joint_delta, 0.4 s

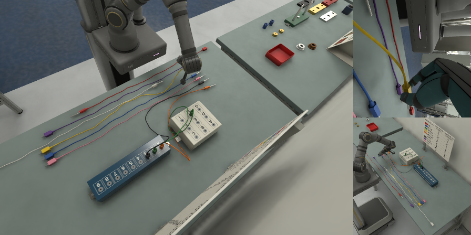R joints -40 40 -35 104 50 93 146, 351 179 69, -2 60 -80, -100 -5 -1, 3, tips 13 29 104, 14 51 105, 6 38 53. Torso joints 578. Base. Camera 804 -329 747, -33 36 -87, 62 78 10

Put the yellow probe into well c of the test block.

R423464422445344538606497t501512496i501488496m500500500 T501 B500500500
